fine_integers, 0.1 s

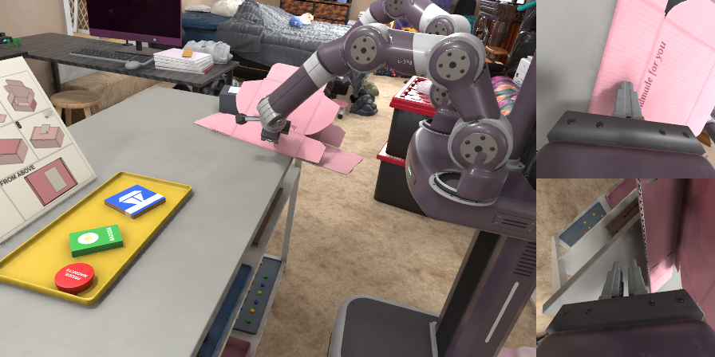R 479 -330 868, 32 48 -82, 27 78 56, 14. L 534 -95 848, 15 -80 -58, -1 -59 81, 0. Base. Camera 287 980 1283, 20 -86 -47, -96 -27 10
47930,-33024,86849,5205,27403,8154,1401,53372,-9456,84794,21941,743,1680,0,0,0,0

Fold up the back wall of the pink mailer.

50893,-31542,86901,4997,27336,8641,1900,53422,-9169,84872,21823,694,1731,0,-2,6,3
